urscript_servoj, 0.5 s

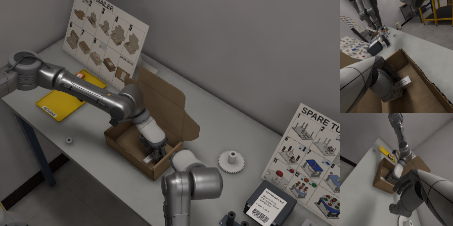R joints 21 38 -1 128 70 -88 -27, 565 -245 165, 25 9 -96, 34 93 17, 36, tips 14 25 134, 26 76 135, 7 77 135, -11 44 71. L joints 72 31 -80 88 95 -42 -28, 628 -62 24, 0 -3 -100, 1 100 -3, 17, tips 15 -32 134, 26 -65 135, 7 -66 135, -11 -46 60. Torso joints 762. Base. Camera 61 -630 1202, 49 42 -76, 65 -76 0
servoj([0.3712, 0.6654, -0.0103, 2.2328, 1.2301, -1.5440, -0.4769]) # right
rq_move(168) # right
set_thumb([0.014, 0.025, 0.134]) # right
set_index([0.026, 0.076, 0.135]) # right
set_middle([0.007, 0.077, 0.135]) # right
set_ring([-0.011, 0.044, 0.071]) # right
servoj([1.2525, 0.5350, -1.4021, 1.5299, 1.6556, -0.7382, -0.4961]) # left
rq_move(213) # left
set_thumb([0.015, -0.032, 0.134]) # left
set_index([0.026, -0.065, 0.135]) # left
set_middle([0.007, -0.066, 0.135]) # left
set_ring([-0.011, -0.046, 0.060]) # left
set_torso([0.762])
set_base([0.000, 0.000, 0.0000])

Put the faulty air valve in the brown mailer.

set_middle([0.007, 0.076, 0.135]) # right
set_ring([-0.011, 0.044, 0.070]) # right
servoj([1.2519, 0.5362, -1.4018, 1.5307, 1.6558, -0.7384, -0.4969]) # left
rq_move(197) # left
set_thumb([0.015, -0.027, 0.134]) # left
set_index([0.026, -0.068, 0.136]) # left
set_middle([0.007, -0.070, 0.135]) # left
set_base([0.000, 0.000, -0.0002])
